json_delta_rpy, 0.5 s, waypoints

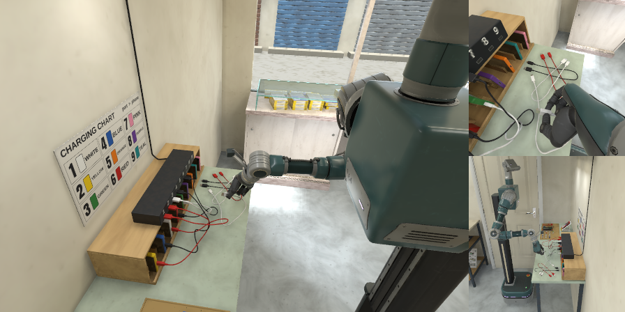R 379 -347 73, 49 32 -81, -1 -93 -37, 0, tips 18 36 106, 19 55 109, 7 45 62, -10 42 56, -22 42 51. Base. Camera 285 386 731, 8 -84 -54, -99 -12 3

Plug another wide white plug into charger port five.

{"arm": {"position": {"x": 39.4, "y": 16.3, "z": 34.0}, "rotation": {"roll": 36.5, "pitch": 2.8, "yaw": -0.6}, "thumb": {"thumb_x": 1.5, "thumb_y": 13.9, "thumb_z": -7.6}, "index": {"index_x": 2.9, "index_y": -13.4, "index_z": -9.8}, "middle": {"middle_x": 0.0, "middle_y": 0.0, "middle_z": -0.1}, "ring": {"ring_x": -0.1, "ring_y": 0.2, "ring_z": -0.3}, "little": {"little_x": 0.4, "little_y": -0.2, "little_z": 0.4}}, "base": {"forward": 0.1, "left": 0.0, "turn_left": 0.0}}
